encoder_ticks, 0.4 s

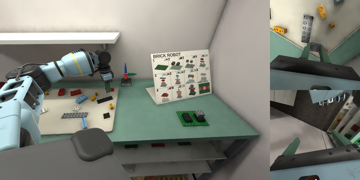R joints 33 119 48 123 -36 108 -126, 270 -310 326, 0 0 -100, 0 100 0, 110. L joints 113 86 -76 89 89 -96 -11, 431 600 56, -1 1 -100, 23 97 0, 31. Torso joints 345. Base. Head 48 34. Camera 193 67 424, 55 62 -56, 75 -66 0
2426,3404,2592,3442,1637,3272,617,110,3333,3029,1180,3060,3061,959,1925,31,345,0,0,2048,2599,2435

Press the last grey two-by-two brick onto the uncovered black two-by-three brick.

2426,3404,2593,3441,1637,3273,617,110,3420,2907,1094,3138,3077,953,2053,0,344,0,0,2048,2599,2435
